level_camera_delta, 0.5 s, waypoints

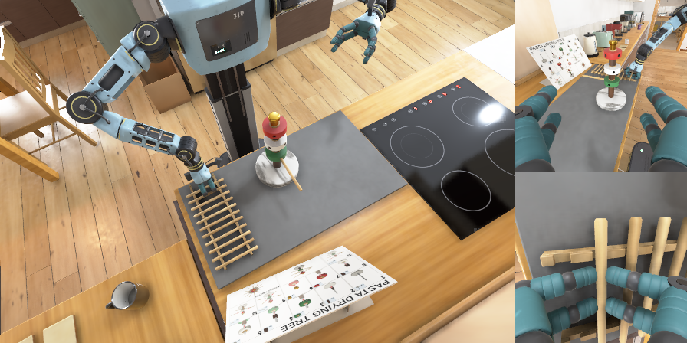R -279 928 432, 13 96 -25, 44 -28 -85, 5, tips 19 -10 108, 19 11 108, -19 11 108, -19 -10 108. L 249 592 757, -59 27 -76, -78 4 62, 100, tips 19 58 131, 19 -58 131, -19 -58 131, -19 58 131. Base. Camera 939, -8 88 47, 100 9 0

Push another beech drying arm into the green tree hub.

R518470493501501499495t500504497i500494496m500494496r500506496 L500500500500500500501t500500500i500500500m500500500r500500500 B500500500
